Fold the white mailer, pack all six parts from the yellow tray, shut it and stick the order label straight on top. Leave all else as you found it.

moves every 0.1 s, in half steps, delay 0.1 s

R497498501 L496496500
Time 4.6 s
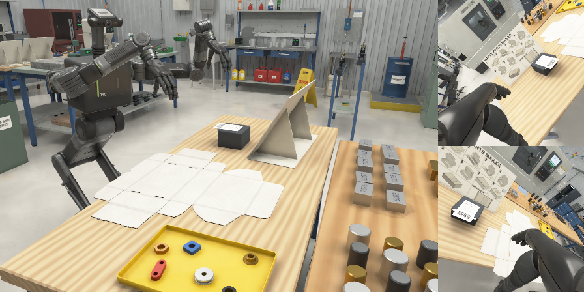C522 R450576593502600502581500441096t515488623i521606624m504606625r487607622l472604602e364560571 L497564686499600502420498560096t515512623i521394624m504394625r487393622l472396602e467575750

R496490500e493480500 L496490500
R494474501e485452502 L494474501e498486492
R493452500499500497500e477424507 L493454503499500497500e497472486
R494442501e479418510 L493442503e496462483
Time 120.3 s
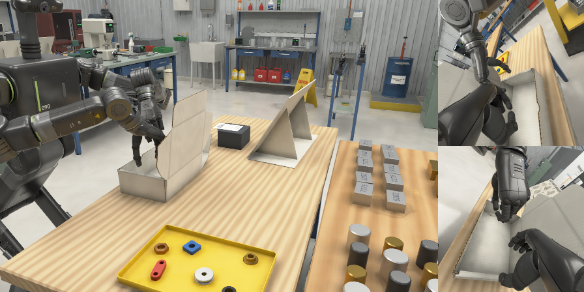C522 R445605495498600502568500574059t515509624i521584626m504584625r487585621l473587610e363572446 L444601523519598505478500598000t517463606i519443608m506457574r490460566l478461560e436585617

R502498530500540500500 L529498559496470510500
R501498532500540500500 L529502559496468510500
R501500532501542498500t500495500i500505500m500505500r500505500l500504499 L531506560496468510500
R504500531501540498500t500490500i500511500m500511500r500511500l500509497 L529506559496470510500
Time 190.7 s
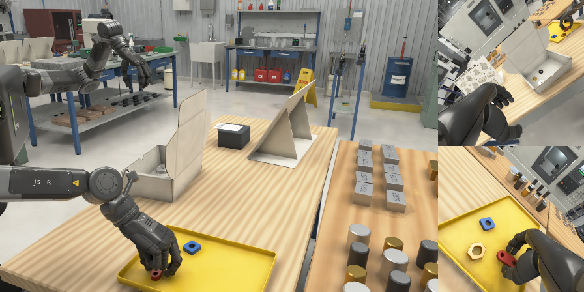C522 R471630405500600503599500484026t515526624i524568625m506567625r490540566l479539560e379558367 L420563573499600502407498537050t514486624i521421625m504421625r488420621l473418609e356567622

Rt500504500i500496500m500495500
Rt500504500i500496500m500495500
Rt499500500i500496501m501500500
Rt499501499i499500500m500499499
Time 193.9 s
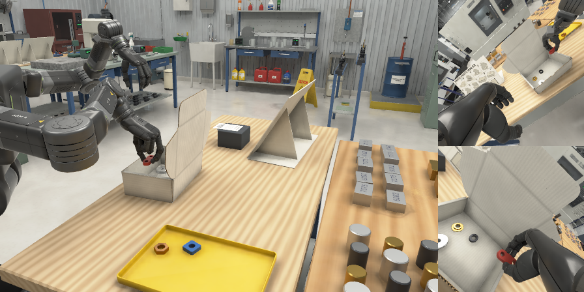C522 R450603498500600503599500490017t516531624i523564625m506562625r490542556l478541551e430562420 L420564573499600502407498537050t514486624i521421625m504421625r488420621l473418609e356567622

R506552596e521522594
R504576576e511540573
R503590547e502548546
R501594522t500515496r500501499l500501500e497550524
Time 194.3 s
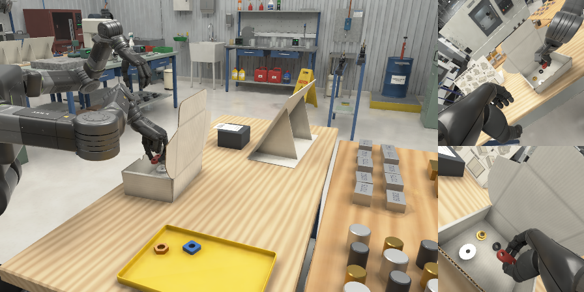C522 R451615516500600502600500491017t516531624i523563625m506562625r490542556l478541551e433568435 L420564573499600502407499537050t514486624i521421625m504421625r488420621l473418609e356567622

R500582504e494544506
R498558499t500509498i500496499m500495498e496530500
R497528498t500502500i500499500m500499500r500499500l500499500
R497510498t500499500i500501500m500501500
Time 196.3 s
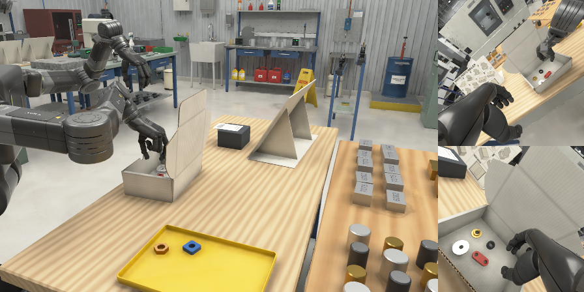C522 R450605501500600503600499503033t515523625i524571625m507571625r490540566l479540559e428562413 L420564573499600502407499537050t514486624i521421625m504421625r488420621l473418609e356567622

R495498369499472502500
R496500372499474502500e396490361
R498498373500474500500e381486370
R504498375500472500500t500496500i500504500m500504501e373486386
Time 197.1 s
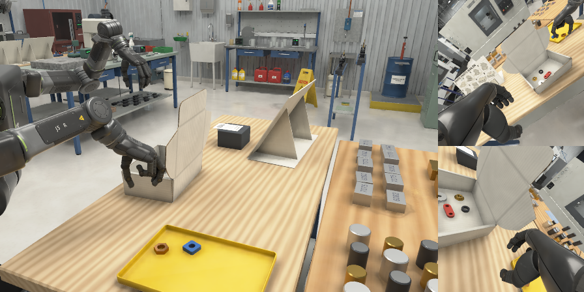C522 R451605451499600503592500540049t515515625i524579625m507579625r490540566l478539560e386558370 L420563573499600502407499537050t514486624i521421625m504421625r488420621l473418609e356567622

R553508389500474500500
R557520394500476500500
R551542409498478499500
R538550429498480499500
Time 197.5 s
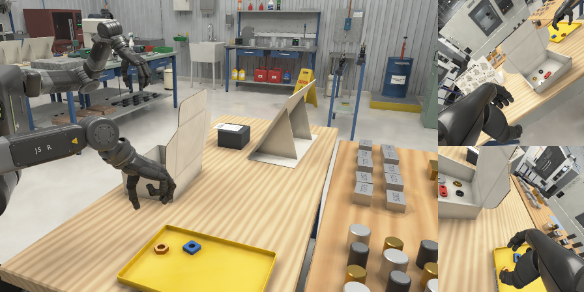C522 R461608429498600503584500555050t515514625i524580625m507580625r490540566l478539560e380558367 L420563573499600502407499537050t514486624i521421625m504421625r488420621l473418609e356567622

R520536461
hold
R499498502
hold
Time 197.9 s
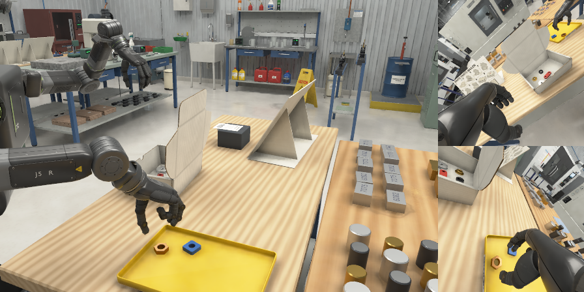C522 R465614421498600503579500561050t515514625i524580625m507580625r490540566l478539560e380558367 L420563573499600502407498537050t514486624i521421625m504421625r488420621l473418609e356567622

R499498502
R498528503
R498566503
R498582503
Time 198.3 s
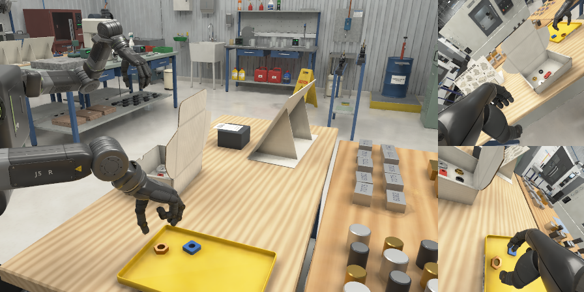C522 R464617422498600502580500561050t515514625i524580625m507580625r490540566l478539560e381558368 L420563573499600502407499537050t514486624i521421625m504421625r488420621l473418609e356567622

R498572503
R497540501
R497516501
R497500501
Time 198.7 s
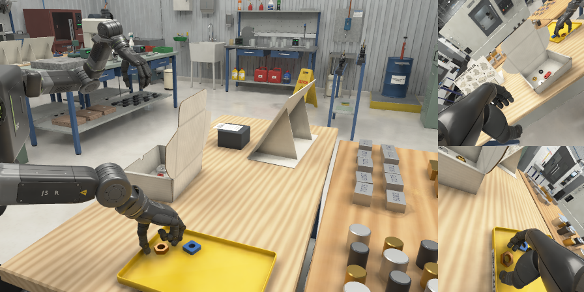C522 R464629422498600502580500561050t515514625i524580625m507580625r490540566l478539560e382559368 L420564573499600502407498537050t514486624i521421625m504421625r488420621l473418609e356567622

Rt500504500i500498500m500499500
Rt500507500i500495500m500495500
Ri500495500
Rt500505500i500495500m500495500
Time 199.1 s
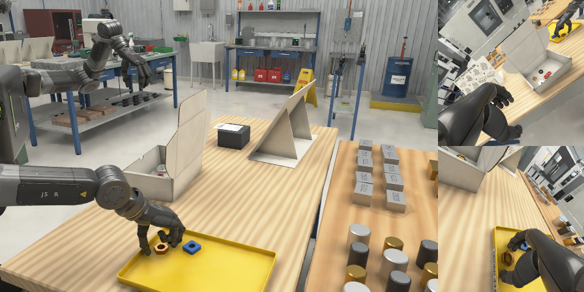C522 R464630422498600502580500561043t515519625i524576625m507577625r490540566l478539560e382559368 L420563573499600502407499537050t514486624i521421625m504421625r488420621l473418609e356567622

Rt500505500i500495500m500495500
Rt500505500i500495500m500495500
Rt500505500i500495500m500495500
Rt500505500i500494500m500495500
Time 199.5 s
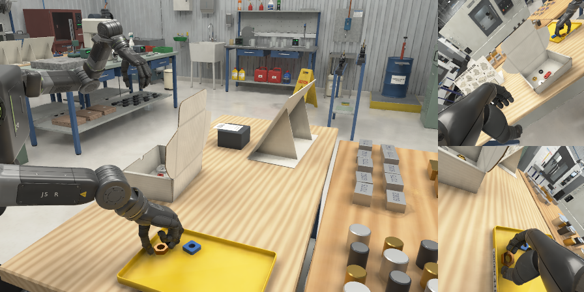C522 R464630422498600502580500561031t515525625i524570626m507571625r490540566l478539560e382559368 L420563573499600502407498537050t514486624i521421625m504421625r488420621l473418609e356567622

Rt500501500i500499500m500495500
Rt500504499i500498500m500499500
Rt501511497i499496499m500498499r500500498l501501498
R499498502t501517495i499493498m499495498r500500497
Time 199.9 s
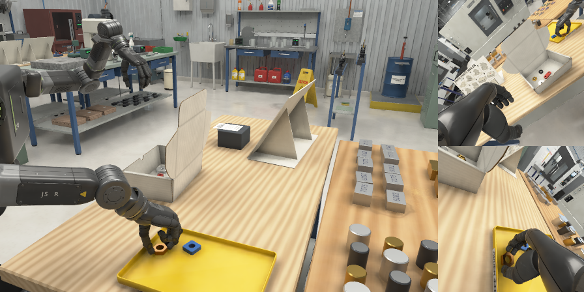C522 R464630422498600502580500561028t515526625i524569626m507569626r490540566l479539559e382559368 L420564573499600502407498537050t514486624i521421625m504421625r488420621l473418609e356567622

Rt501517495i499492497m499493497r500500497l501500497
Ri499490498m499492497r500500497l501500497
Ri499490498r500500497
R499496502r500500497l500500498
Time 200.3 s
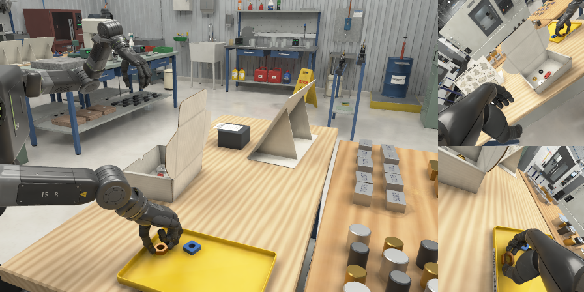C522 R464630422498600502580500561026t515527624i524569626m506568625r490540562l479539555e382559368 L420564573499600502407498537050t514486624i521421625m504421625r488420621l473418609e356567622

R499476502r500500497l500500498
R496450502
R489422510r500501497l500501498
R477402521
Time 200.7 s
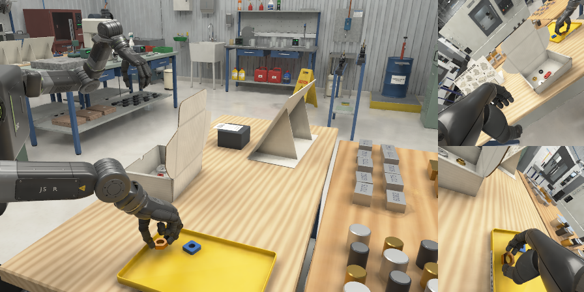C522 R464622422498600502580500561026t515527624i524569626m506568625r490540559l479540553e381558368 L420564573499600502407498537050t514486624i521421625m504421625r488420621l473418609e356567622

R460402541500502500500
R443410561500506500500r500501499l500501499
R429434578500508500500
R426452591500510500500
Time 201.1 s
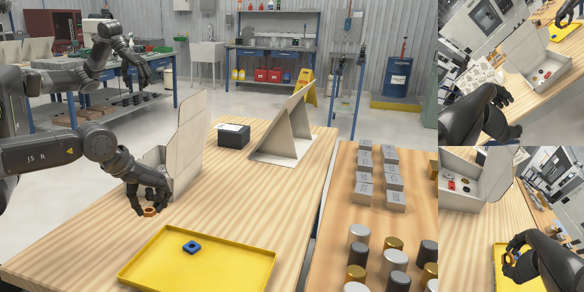C522 R454605433499600502581500558026t515527624i524568626m506568625r490542557l478541552e376556366 L420563573499600502407498537050t514486624i521421625m504421625r488420621l473418609e356567622

R435470606500510500500r499501499l500501499
R453480615500510500500
R477490625502508501500e599514539
R498498627501508503500e619508559
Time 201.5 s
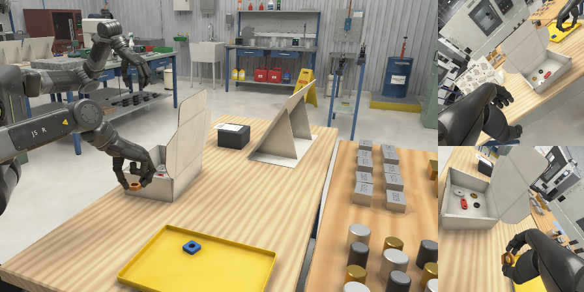C522 R445601451499600502585499553026t515527624i524568626m506568625r490542556l478542551e381557368 L420563573499600502407499537050t514486624i521421625m504421625r488420621l473418609e356567622

R510500611501508503500e612506566
R515502585500506500500e585508556
R514502568501506498500e564508548
R513504562
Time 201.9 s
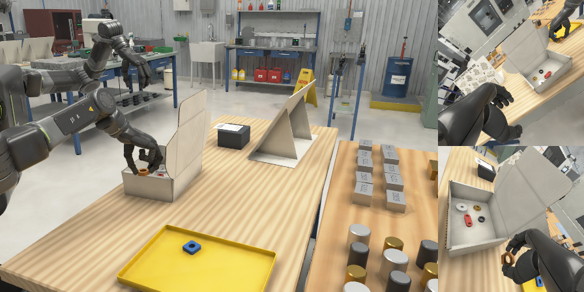C522 R447602473499600502587500549026t515527624i524568626m506568625r490542556l478542551e404560382 L421564573499600502407498537050t514486624i521421625m504421625r488420621l473418609e356567622

R516508579500506500500
R524516600500508500500
R525538610500508500500
R523560602500508500500e565528596
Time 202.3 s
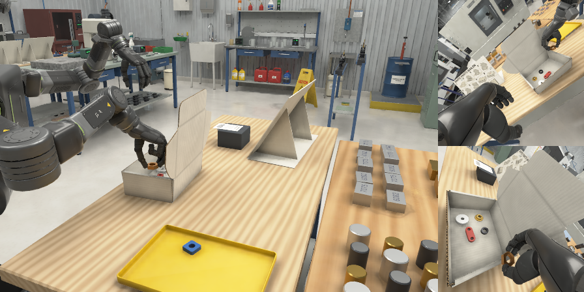C522 R452606491499600503589500545026t515527624i524568626m506568625r490542556l478542551e419562398 L420564573499600502407498537050t514486624i521421625m504421625r488420621l473418609e356567622

R515584573e540536571
R508596543e520542543
R501594517
R500578504t501513497i498492498m501493498
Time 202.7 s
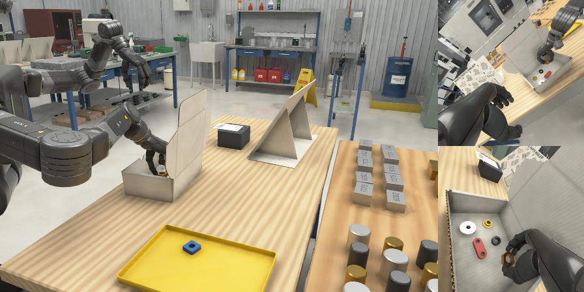C522 R454624502498600502590501543026t515527624i524568626m506568625r490542556l478542551e425570408 L420564573499600502407498537050t514486624i521421625m504421625r488420621l473418609e356567622

R498546499t500506499i499496499m500497499
R498520499t500499500i500501500m499500500
Rm499501500
Rt500499500i500502500m500502500
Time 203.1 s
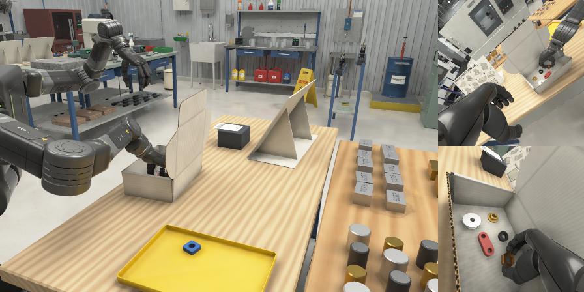C522 R454630502498600503590500543029t515525625i524570626m505569625r490542556l478542551e424573409 L420564573499600502407499537050t514486624i521421625m504421625r488420621l473418609e356567622

Rt500499500i500502500m500503500
Rt500495500i500504500m500505500
Rt500494500i500505500r500498503l500500503
Ri500503500m501503500r500498506l501498505
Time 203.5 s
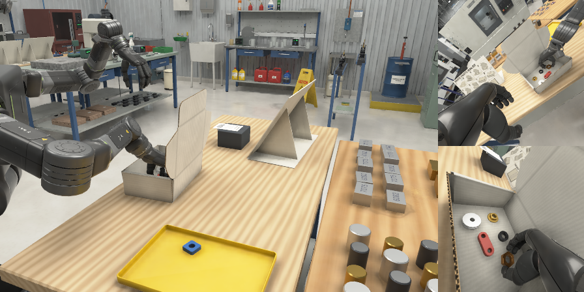C522 R454630502499600503590500543038t515521625i524574626m505574625r490542557l478542551e424573409 L420564573499600502407499537050t514486624i521421625m504421625r488420621l473418609e356567622

Rm501501500l501497506
R498496499r500500502l500499503
R498472499r500500502l500500502
R498438496r500499503l500500502
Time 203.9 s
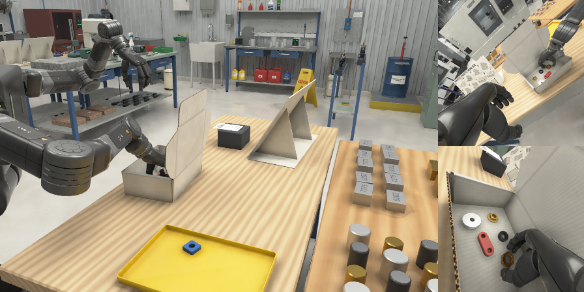C522 R454628502498600502590500543041t515519625i524575626m506575625r490540562l478540557e424573409 L420564573499600502407498537050t514486624i521421625m504421625r488420621l473418609e356567622

R495406485
R490392468r500500502e490446470
R481402441500494500500l501500501
R472424414500488500500r500501501
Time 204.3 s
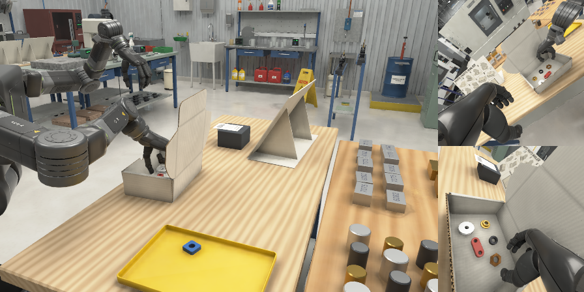C522 R453610496499600503590500544041t515519625i524575626m506575625r490540565l478540559e422564402 L420564573499600502407499537050t514486624i521421625m504421625r488420621l473418609e356567622

R466458393500484500500
R466478382500482500500
R469494376499482502500l500499500
R477496376499482502500
